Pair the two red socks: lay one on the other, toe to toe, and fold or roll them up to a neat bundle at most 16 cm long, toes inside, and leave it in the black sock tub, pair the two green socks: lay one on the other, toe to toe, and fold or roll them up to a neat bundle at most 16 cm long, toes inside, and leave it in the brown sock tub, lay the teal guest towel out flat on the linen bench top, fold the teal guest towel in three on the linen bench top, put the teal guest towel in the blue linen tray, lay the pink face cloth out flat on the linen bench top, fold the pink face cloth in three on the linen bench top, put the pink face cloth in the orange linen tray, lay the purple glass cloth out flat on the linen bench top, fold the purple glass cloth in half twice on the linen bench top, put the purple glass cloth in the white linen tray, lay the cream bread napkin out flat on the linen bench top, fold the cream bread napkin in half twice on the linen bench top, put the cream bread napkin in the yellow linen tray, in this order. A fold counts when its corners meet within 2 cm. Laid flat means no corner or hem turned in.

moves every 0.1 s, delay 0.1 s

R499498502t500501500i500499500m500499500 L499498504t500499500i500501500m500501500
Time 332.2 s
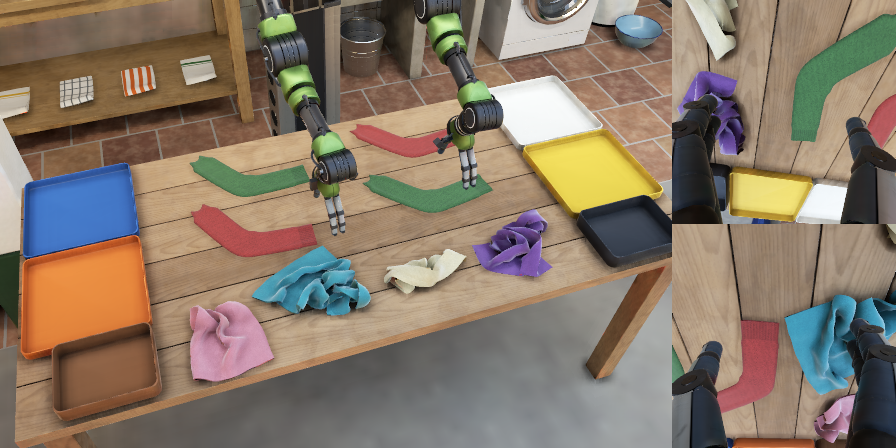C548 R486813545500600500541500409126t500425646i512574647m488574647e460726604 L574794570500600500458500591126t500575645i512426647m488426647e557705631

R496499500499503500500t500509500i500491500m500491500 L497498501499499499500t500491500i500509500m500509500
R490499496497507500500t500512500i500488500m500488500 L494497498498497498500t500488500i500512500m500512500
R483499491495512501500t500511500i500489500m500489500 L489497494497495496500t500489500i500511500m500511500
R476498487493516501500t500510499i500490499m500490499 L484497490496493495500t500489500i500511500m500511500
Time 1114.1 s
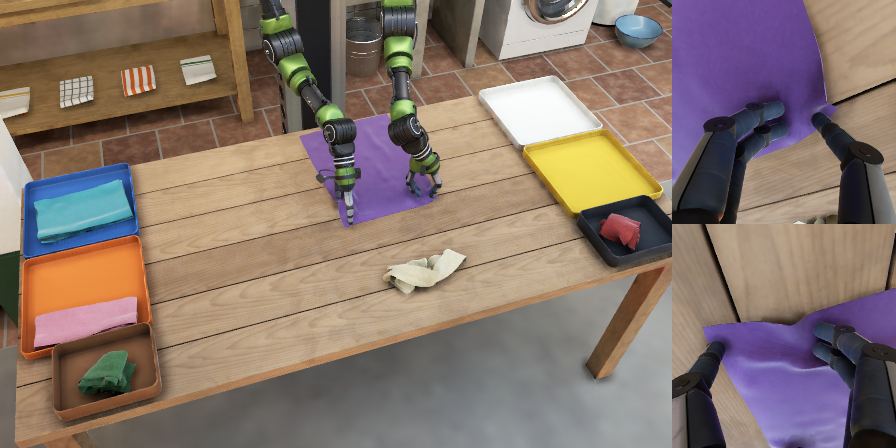C548 R499845584500600501478499598092t500429645i512538647m488537647e452763671 L557843596498600500597502475027t500539650i512491645m488498644e538748677

Lt500509500
Lt500509500
Lt500509500
Lt500509499
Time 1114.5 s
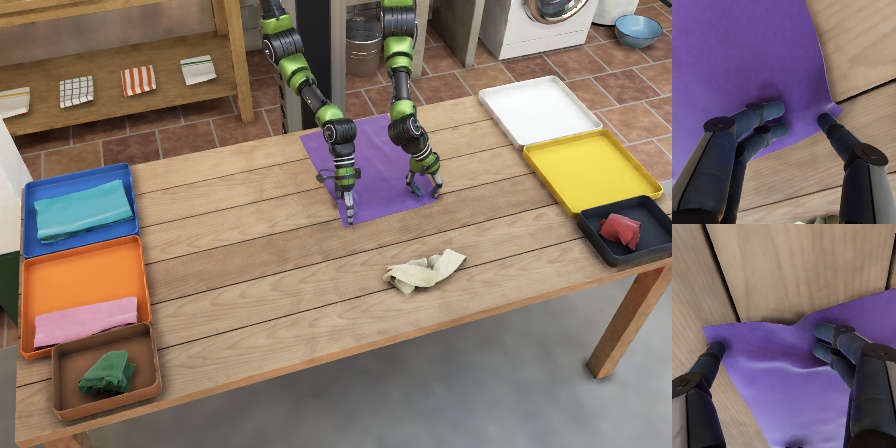C548 R499845584500600501478499598092t500429645i512538647m488537647e452763671 L557843596498600500597502475034t500546650i512491645m488498644e538748677

Lt500509499
Lt500509499
Lt500509499
Lt500509499
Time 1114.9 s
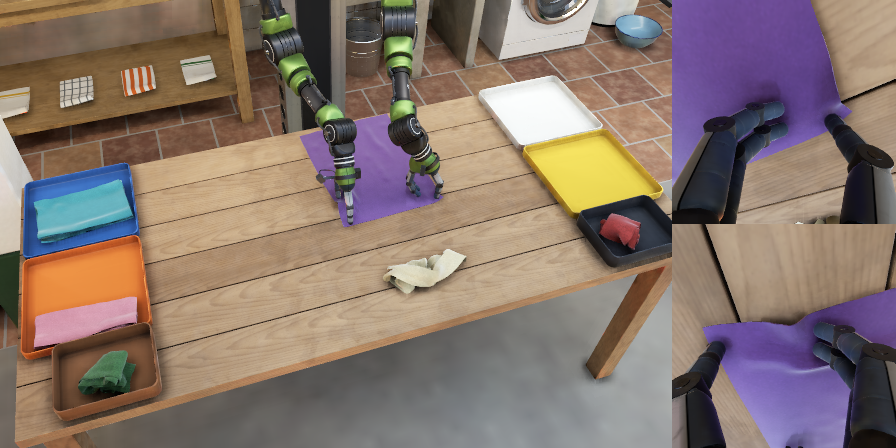C548 R499845584500600501478499598092t500429645i512538647m488537647e452763671 L557844596498600500597502475041t500553649i512491645m488498644e538748677

Lt500509498
Lt500509498
Lt500509498
Lt500508498
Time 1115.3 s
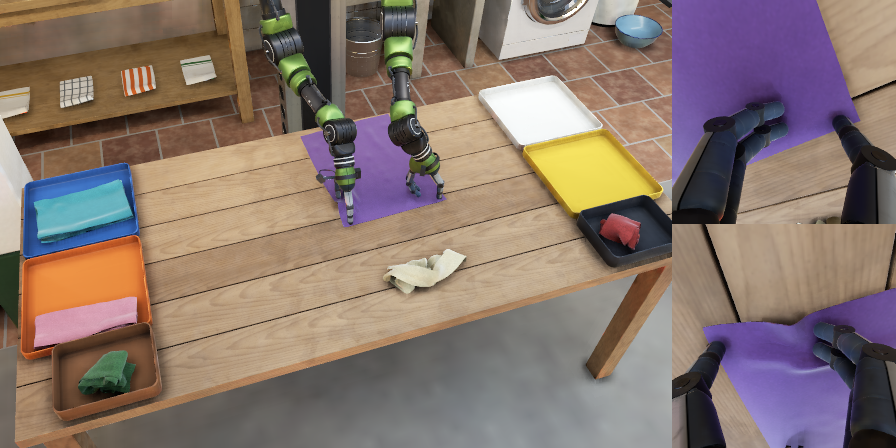C548 R499845584500600501478499598092t500429645i512538647m488537647e452763671 L557844596498600500597502475050t500562648i512491645m488498644e538748677

hold
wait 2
R499499501
R499495501 L501500502t500503499
R499489501
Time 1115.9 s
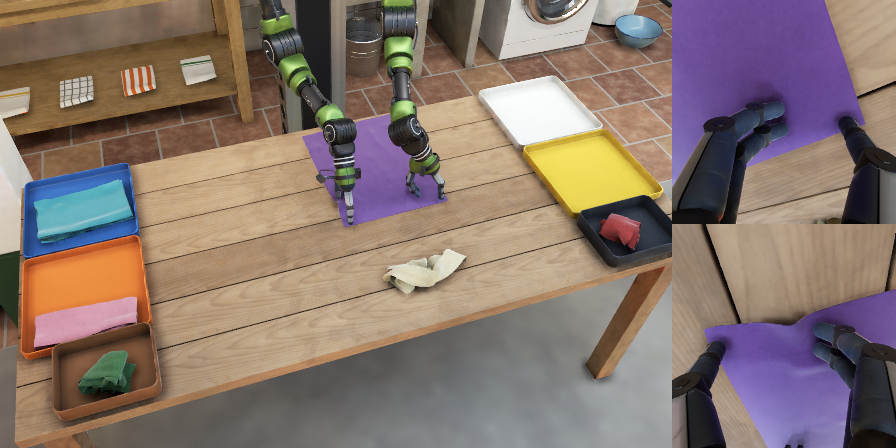C548 R499845584500600502478498597091t500429645i512538647m488537647e452763671 L557844596497600500597503475055t500567646i512491645m488498644e538748677

R500483501
R500481502
R500483502
R500488501
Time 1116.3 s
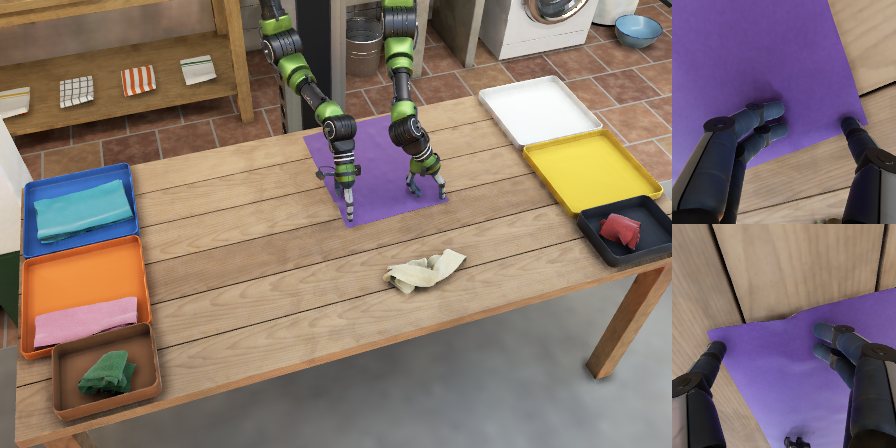C548 R499841584500600502478498598091t500430645i512538647m488538647e451764672 L557844596497600501597503475057t500569646i512491645m488498644e538748677

hold
hold
hold
R500499501
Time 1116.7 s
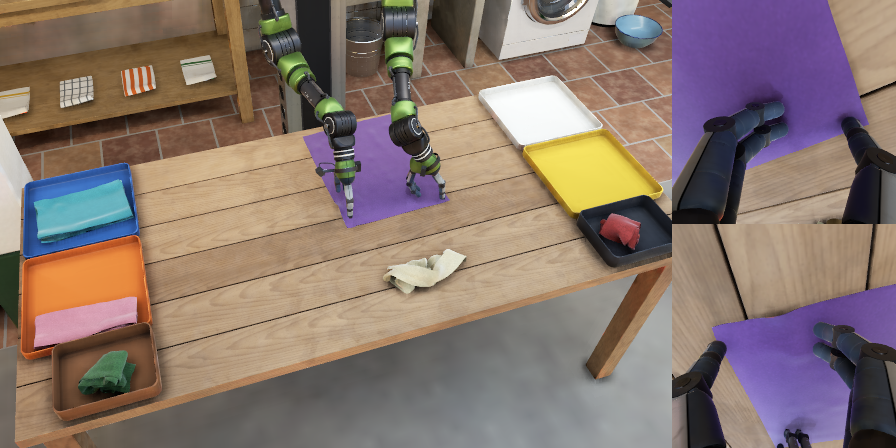C548 R499838584500600502478498598091t500430645i512538647m488538647e450764673 L557844596497600501597503475058t500570646i512491645m488498644e538748677

hold
R500498501 L499499502
R500493500 L499494502
R499487501 L498488503
R497480505 L497481506
R495476511 L497476512
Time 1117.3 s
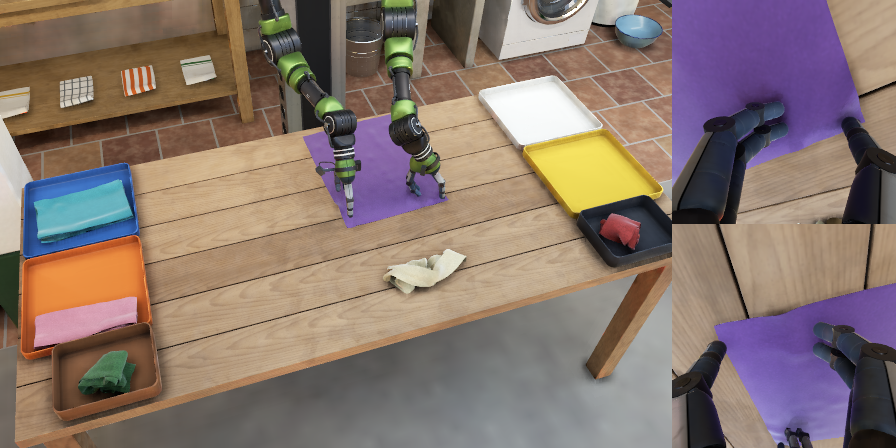C548 R499836584500600502478498598091t500430645i512538647m488538647e450765673 L557843596497600501597503475058t500570646i512492645m488498644e538750679

R492476517500501500500 L496474518499500500500
R490478522500503499500 L496475523497499500500
R489483522500508495500 L497479524491495502500
R489486520500513490500 L500482524485492504500
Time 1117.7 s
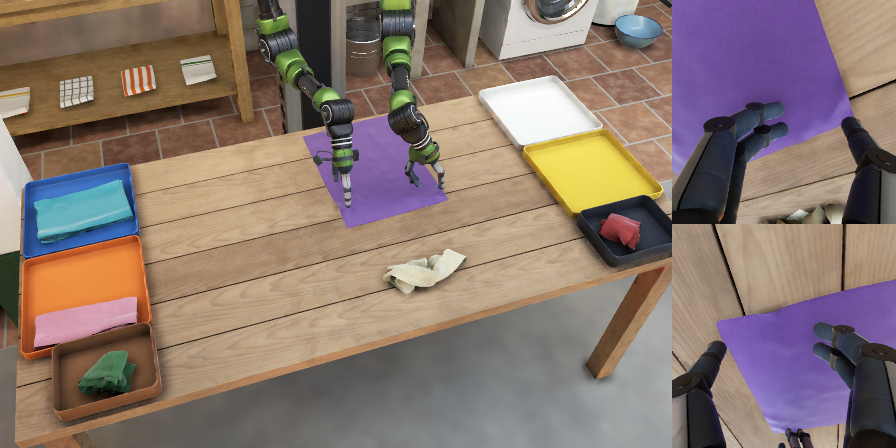C548 R496829588500600502479499598091t500430645i512538647m488538647e447767678 L556836600497600500597503476058t500570646i512492645m488498644e537757689

R488489519501519486500 L502483525480488506500
R487489519501523482500 L503482527477486507500
R486489521501525480500 L502481529477484509500
R485489522502526480500 L501481530478484510500
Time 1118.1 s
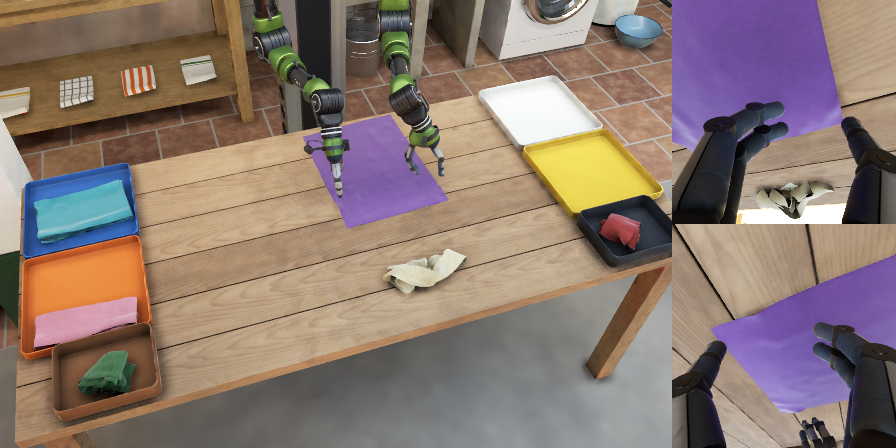C548 R493825594514599501497500600091t500430645i512538647m488538647e441770686 L556830608493598480599504486058t500570646i512492645m488498644e537766707

R485489524502527480500 L501481531480484510500
R486490524503527480500 L501483531482484511500
R486492524504527479500 L501484531484484511500
R486493524504527479500 L500485531485484512500
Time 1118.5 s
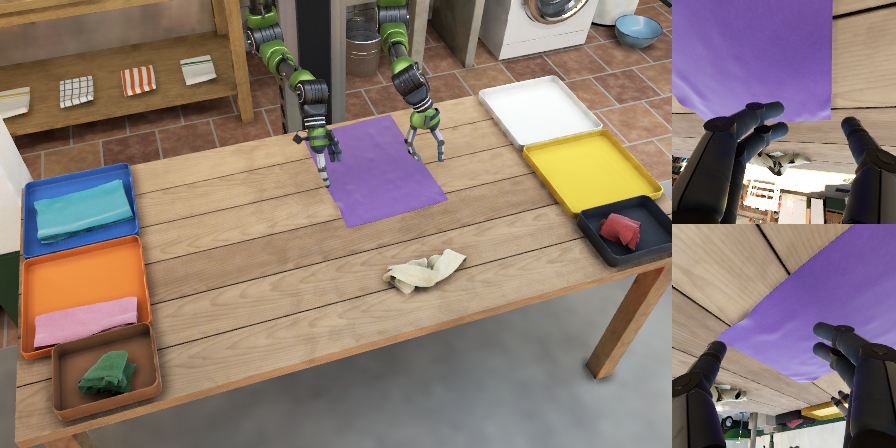C548 R489821601535593496526495596091t500430645i512538647m488538647e434771698 L556824617489589457599513502058t500570646i512492645m488498644e537771727

R486494525505528480500 L499486532486483512500
R487495527506528480500 L498487532487483512500
R486496527507528481500 L497489533488484512500
R486498527507528481500 L497491533489484513500
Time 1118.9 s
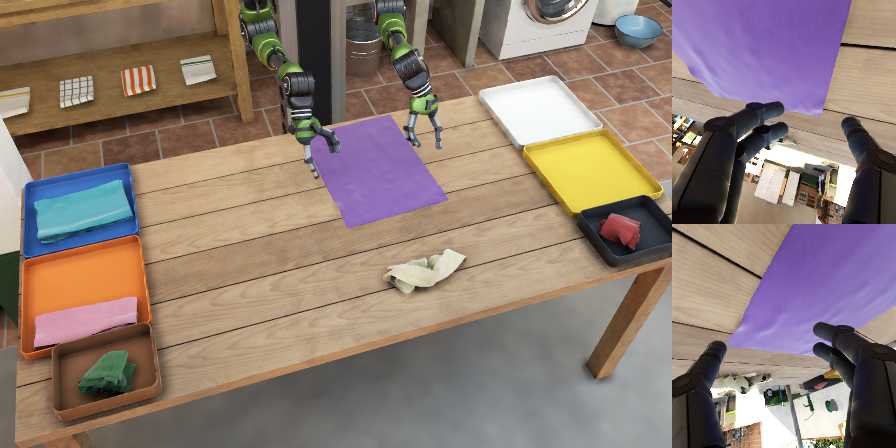C548 R485819609553584487551481584091t500430645i512538647m488538647e429771710 L556819626487579441595528516058t500570646i512492645m488498644e535772742

R487499528508528481500 L496494533490484513500
R487500529508528481500 L495496533491484513500
R487501531508528482500 L493498533492484514500
R487501532509528482500 L492499534492483514500
